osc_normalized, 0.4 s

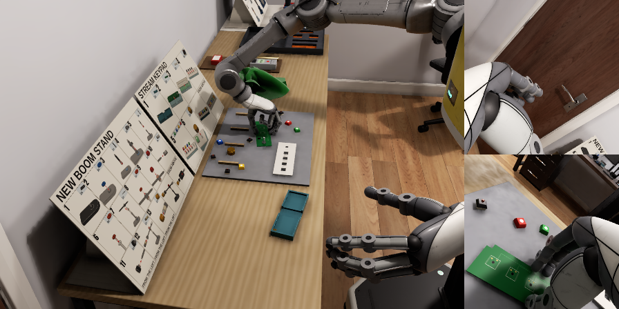R 579 -328 27, -4 0 -100, -100 -6 4, 31, tips 14 24 134, 26 70 136, 7 73 136, -12 46 60. L 439 466 388, 84 -51 -20, -50 -86 10, 104, tips 9 10 133, 25 -112 135, 6 -113 135, -11 -113 131. Base. Camera 558 898 794, 9 -81 -58, -100 -8 -3

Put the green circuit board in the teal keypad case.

[-0.001, -0.001, 0.084, 0.000, 0.000, 0.000, 0.68, 0.000, 0.000, 0.000, 0.000, 0.000, 0.000, 0.000, 0.000, 0.000, 0.000, 0.000, 0.000, 0.000, 0.000, 0.000, 0.000, 0.000, 0.000, -1.00, 0.000, 0.000, 0.000, 0.000, 0.000, 0.000, 0.000, 0.000, 0.000, 0.000, 0.000, 0.000, 0.000, 0.000, 0.000]
